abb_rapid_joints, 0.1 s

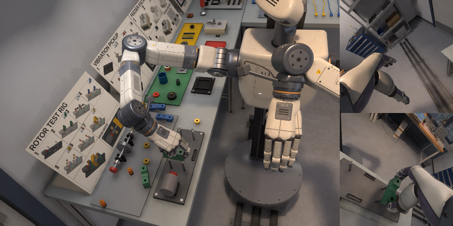R joints -34 111 34 103 142 -71 -74, 445 -321 139, 2 0 -100, 0 100 0, 72, tips 15 3 124, 24 89 125, 6 90 125, -10 43 56, -22 41 51. L joints 108 12 -60 92 70 -115 70, 508 -7 345, 0 0 -100, -100 0 0, 96, tips 15 12 123, 21 -106 124, 4 -106 125, -13 -107 122, -28 -104 102. Torso joints 604. Base. Camera 948 -37 948, -61 -32 -73, -30 94 -16
T_ROB_R: MoveAbsJ [-33.5,110.8,34.4,103.1,141.6,-70.8,-73.7], vmax, fine, tool0;
T_ROB_R: g_MoveTo 71.8;
T_ROB_R: Set_thumb [15.2,2.6,124.4];
T_ROB_R: Set_index [23.8,89.4,125.4];
T_ROB_R: Set_middle [6.4,89.5,125.1];
T_ROB_R: Set_ring [-10.0,42.9,55.9];
T_ROB_R: Set_little [-21.8,41.2,51.3];
T_ROB_L: MoveAbsJ [107.5,11.7,-59.7,91.6,69.6,-115.2,70.1], vmax, fine, tool0;
T_ROB_L: g_MoveTo 96.0;
T_ROB_L: Set_thumb [15.0,12.0,123.1];
T_ROB_L: Set_index [21.1,-105.6,124.2];
T_ROB_L: Set_middle [4.0,-106.2,125.3];
T_ROB_L: Set_ring [-12.6,-106.9,121.5];
T_ROB_L: Set_little [-28.2,-104.4,102.2];
Set_torso [604.3];
Set_base [0.0,0.0,0.0];

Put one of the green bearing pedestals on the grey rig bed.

T_ROB_R: MoveAbsJ [-34.1,110.8,34.3,103.1,141.5,-70.4,-74.2], vmax, fine, tool0;
T_ROB_R: g_MoveTo 57.0;
T_ROB_R: Set_thumb [17.2,39.3,119.5];
T_ROB_R: Set_index [22.5,70.9,124.4];
T_ROB_R: Set_middle [6.1,70.8,122.2];
T_ROB_R: Set_ring [-10.5,42.3,55.9];
T_ROB_R: Set_little [-21.4,41.2,51.2];
